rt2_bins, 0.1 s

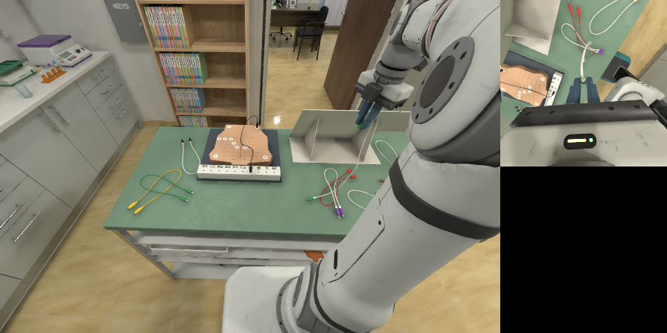R 459 -167 368, 1 3 -100, -88 -47 -2, 11. Base. Head 0 48. Camera 2 150 690, 67 0 -74, 0 -100 0

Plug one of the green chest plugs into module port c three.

0 130 125 137 128 128 128 255 128 128 128 128 128
